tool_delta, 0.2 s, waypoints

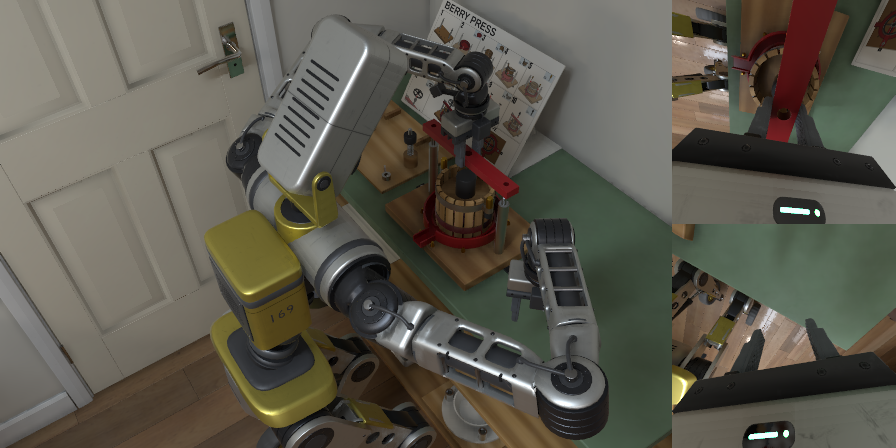R 262 1047 747, 0 100 0, 97 0 -26, 58. L 188 982 1115, 0 100 0, 85 0 52, 32. Base. Camera 1198, -7 72 69, 100 9 0

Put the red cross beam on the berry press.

R500500500 L501501505500500499490 B500500500
